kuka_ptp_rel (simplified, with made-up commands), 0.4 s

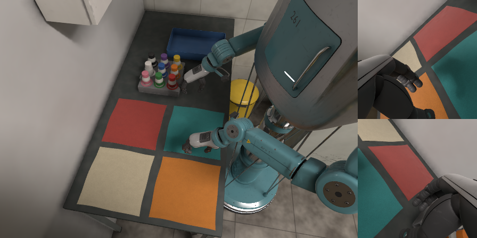R joints -21 6 -11 107 -15 -51 26, 317 -210 119, 1 -1 -100, 99 -13 1, 46, tips 15 16 124, 21 77 125, 4 77 125. L joints 18 23 -67 91 -6 -53 57, 361 62 106, 1 0 -100, -95 30 -1, 44, tips 15 -17 124, 21 -77 125, 4 -77 125. Torso joints 554. Base. Camera 506 400 885, -11 -53 -84, -98 21 0

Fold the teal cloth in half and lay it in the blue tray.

R: PTP_REL {A1 1.01, A2 -4.26, A3 -6.30, A4 -11.33, A5 -19.73, A6 1.58, A7 25.96}
R: GRIP(45.9)
L: PTP_REL {A1 1.06, A2 -7.61, A3 -1.73, A4 -14.22, A5 -2.89, A6 7.77, A7 0.54}
L: GRIP(45.4)
